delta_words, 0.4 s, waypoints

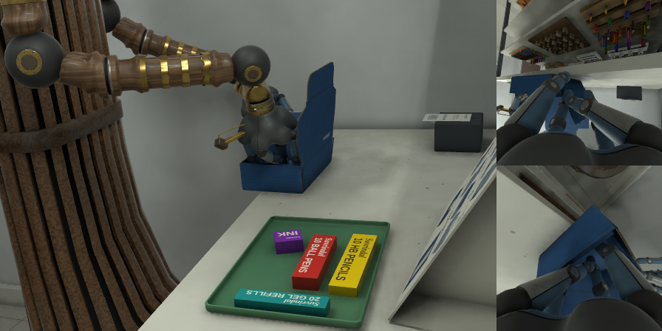R 30 424 1249, 15 94 32, 34 -35 87, 0, tips 0 28 160, 33 6 189, -1 37 191, -35 3 190. L 64 415 1526, 45 60 -66, 29 60 74, 0, tips 0 -27 161, 32 -6 189, -1 -34 190, -32 -4 189. Base. Camera 1254, -3 30 95, 100 9 0

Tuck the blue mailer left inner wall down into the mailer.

R left 4 down 12 tipnear 1 tipleft 2t500501498i505493502m500495499r492495501 L up 60 near 40 tipaway 19 cw 15 tipright 4t500497497i500500500m500504500r499500500 B500500500
